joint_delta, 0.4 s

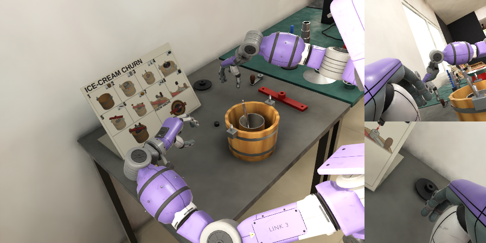R joints 125 16 -71 47 -122 70 -150, 771 -124 871, 0 0 -100, 100 0 0, 62, tips 15 9 124, 23 85 126, 6 85 125, -10 40 66. L joints 90 52 -25 70 136 -81 -54, 579 251 942, 4 -75 -66, -36 61 -71, 37, tips 15 -21 124, 24 -72 125, 6 -72 125, -10 -40 66. Torso joints 245. Base. Camera -17 679 1557, 66 -44 -61, -64 -76 -14

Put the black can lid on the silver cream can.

R500493500484501494493501t500500500i500500500m500500500r500500500 L506495496489496496498501t500500500i500500500m500500500r500500500 B509500500
